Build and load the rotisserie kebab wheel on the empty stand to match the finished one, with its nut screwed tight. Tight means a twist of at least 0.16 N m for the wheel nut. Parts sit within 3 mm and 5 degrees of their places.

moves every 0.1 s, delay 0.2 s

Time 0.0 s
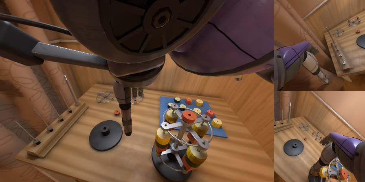C535 R493541294500600500501500600096t515488623i521606624m504606625r487607622e563508295 L383544297500600500499500400096t515512623i521394624m504394625r487393622e373550224

hold
R500497500 L500497500
R500490499e500491498 L500490499e501494502
R500481499501500500500e501481495 L500481499501500500500e501487503
R500475499e502476493 L500475499e500480502
R500475499501500500500e502478493 L500475499501500500500e500478501
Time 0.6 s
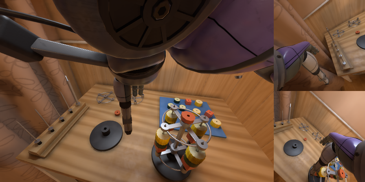C536 R493538295500600501501499600096t515488623i521606624m504606625r487607622e563505294 L383540297500600501499501400096t515512623i521394624m504394625r487393622e373548225

R500475499e502476492 L500475499e500477499
R500480499e503479492 L500480500e501480498
R500480500e504478491 L500480500e501478497
R500479500e504475489 L500478500e501476496
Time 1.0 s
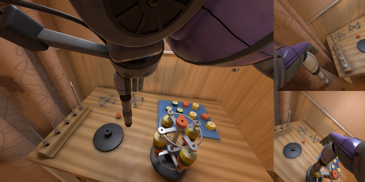C534 R495538297500600502500498600096t515488623i521606624m504606625r487607622e565506295 L385541298500600502500502400096t515512623i521394624m504394625r487393622e375550227

R500481500e505477488 L500481500e501477495
R500482501e505478486 L500482500e501476494
R500488501499500500500e506481485 L500488501499500500500e501478492
R500497502498500500500e505491491 L500497503498500500500
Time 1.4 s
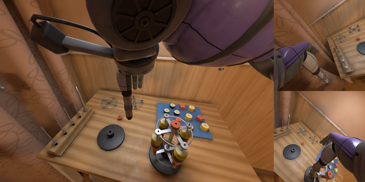C535 R494540302500600502500498600096t515488623i521606624m504606625r487607622e566506293 L384542303500600502500502400096t515512623i521394624m504394625r487393622e375549229

R500503503 L500503503
hold
R500497500
hold
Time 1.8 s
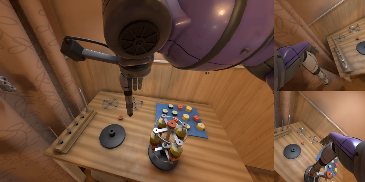C534 R494549311500600499500501600096t515488623i521606624m504606625r487607622e567514299 L384552312500600499500499400096t515512623i521394624m504394625r487393622e375555236

hold
Lm500502500
Li498500500m500519499r500511501
Li496500500m500544485r500542494
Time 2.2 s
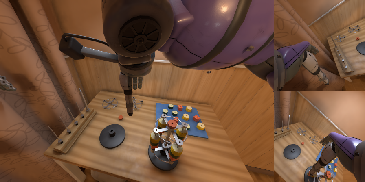C534 R494548310500600500500500600096t515488623i521606624m504606625r487607622e568513299 L384551312500600500500500400096t515512623i521394624m504394625r487393622e375555236

Li495500500m501554462r502563467
Lm502540457r503549448
Li498500500m502516470r502522457
Lm501504488r501502478
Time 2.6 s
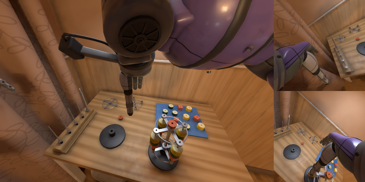C534 R494548310500600500500500600096t515488623i521606624m504606625r487607622e568513299 L384551312500600500500500400076t515512623i517395624m505448598r488451601e375555236

Lm500501494r500500492
Lm500500496
Lm500500497 B505500500
B517500500
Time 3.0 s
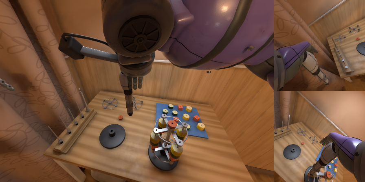C534 R494548310500600500500500600096t515488623i521606624m504606625r487607622e568513299 L384551312500600500500500400072t515512623i515394624m506457576r490460567e375555236

B530500500
B533500500
L500502505 B524500500
hold
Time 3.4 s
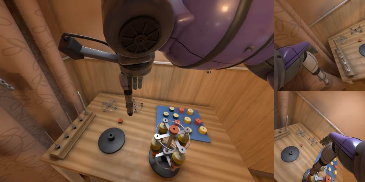C535 R499550316500600500499500600096t515488623i521606624m504606625r487607622e573514305 L389553316500600500502500400072t515512623i515394624m506456575r490460566e381556239

hold
hold
hold
hold
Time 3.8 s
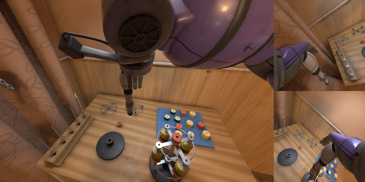C535 R496548308500600501500499600096t515488623i521606624m504606625r487607622e570512297 L386550309500600501500501400072t515512623i515394624m506456575r490460566e376554235

hold
hold
hold
hold
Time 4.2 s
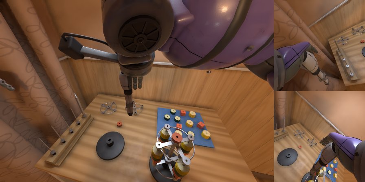C535 R496548309500600500501500600096t515488623i521606624m504606625r487607622e570513297 L387551311500600500500500400072t515512623i515394624m506456575r490460566e376555235

hold
hold
Ri498500500m500487500r500495501
Ri496500500m500461491r500472499
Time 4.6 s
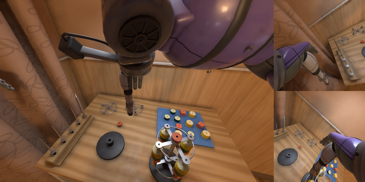C535 R496548309500600500501500600096t515488623i521606624m504606625r487607622e570513297 L386551311500600500500500400072t515512623i515394624m506456575r490460566e376555235

Ri495500500m501444468r501440477
Rm502455454r502443452
Ri498500500m502479461r506470452
Rr502493470
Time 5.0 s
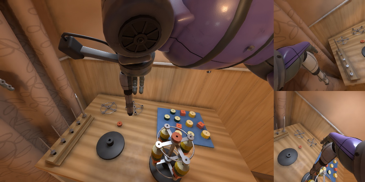C535 R496548309500600500501500600073t515488623i516604624m505548594r488547598e570513298 L386551311500600500500500400072t515512623i515394624m506456575r490460566e376555236

Rr500499489
Rr500500495
R500501502t500504501i500496501 L501500501t500496501i500504501
R500502506500501501500t500510502i500490502e502498499 L502500503t500490502i500509502
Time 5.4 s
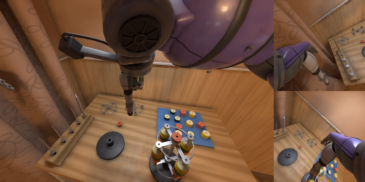C535 R496548309500600500501500600071t515488623i515605624m506544575r490540568e570513298 L386551311500600500500500400072t515512623i515394624m506456575r490460566e376555236

R500503511500503502500t500512501i500489501e504495497 L503500505500501499500t500489501i500511501
R500504516501504502500t500513500i500487500e504493496 L505501508t500487500i500513500
R500506520501505503500t500510500i500489500e505491495 L508501510500501498500t500490500i500511500
R501510525501506504500t500511500i500489500e505497497 L510503512500501498500t500489500i500512500
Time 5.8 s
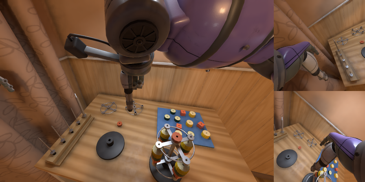C535 R496549314498600501504499600051t515501625i515592625m506544575r490541566e571510296 L388550313501600500499500400052t515499625i515408625m506456575r490460566e376552235

R501510531501507504500t500505500i500495500 L512503515500502498500t500488500i500512500
R500512537501508505500t500504500i500496500 L514503518500502497500t500489500i500512500
R499514540502509506500t500503500 L515505520500502496500t500490500i500505500
R499513541502510506500 L514504521501502496500t500493500i500505500e498446490
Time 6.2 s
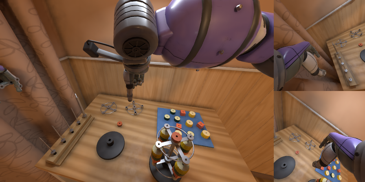C535 R496554327492600502515499599038t515510625i515582625m506544575r490541566e572513297 L393552320504600499496499400030t515485625i515423625m506456575r490460566e375544236

R500513540502510506500t500505500i500494500m500500499r500500499 L513503520501502497500t500496499i500508499m500500499r500500499e503437493
R501515540502509506500t500499500i500499500r500499500 L514503520500502497500t500501500i500501500r500499500
R501517540502509506500t500500499 L516503522500502496500t500497499i500503499
R500520537502509506500t500499500 L516504523501502496500t501484497i501514497m500500498r500500498
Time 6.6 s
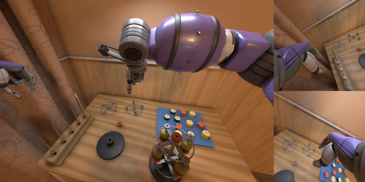C535 R496560345484599506529499596031t515514625i515578626m506544574r490540566e570519299 L400554328509600498493499400021t515479624i516430625m506457574r490460566e376519234

R499523535503509505500m500500501 L516505523501503496500t500499500i500501500m500500501r500501500
R499527533503509505500 L516506521501502496500i499495501m500500501r500500501
R500529530502508505500 L515507520501502496500r500500501
R500533526502507504500 L515508520500502496500
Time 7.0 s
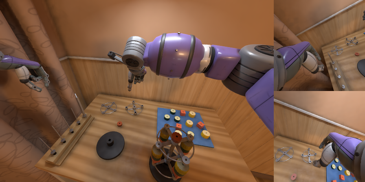C535 R496570361478597511542500591033t515513625i515580626m506543574r490540566e565526302 L407556338514599498490499401015t515475624i516432625m506457574r490460566e380509242

R500536523503507504500 L514510520500502497500
R500538519503506504500 L512512520500502497500
R501537516502506503500 L510513519500502496500
R500536515502505503500 L509515517500502496500
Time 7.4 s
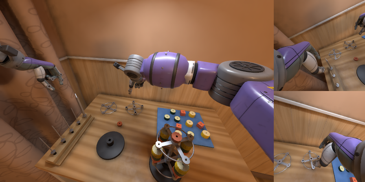C535 R496585372473595516551500586033t515513625i515580626m506544575r490540566e561536303 L413560347519598497486499401020t515478624i515429625m506457574r490460566e384507252

R500534515502505503500 L508515515500502497500
R500530513502504502500 L507513514501501498500
R500526511502504502500 L505512512501501498500
R500522509 L504510509500501498500
